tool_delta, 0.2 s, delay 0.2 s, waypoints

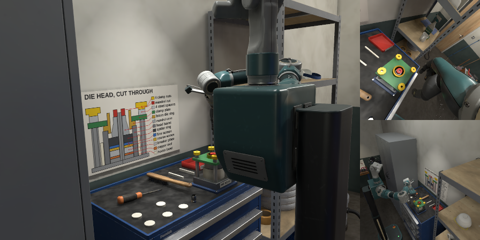R 149 237 1154, -1 100 0, 58 0 81, 32, tips 15 14 124, 15 80 125, 6 43 74, -10 40 66, -21 39 60. Base. Camera 496, -1 16 99, 100 4 0

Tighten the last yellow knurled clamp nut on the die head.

R495506486500500500514t500490500i500509500m499500499r500500499l501500499 B500500500
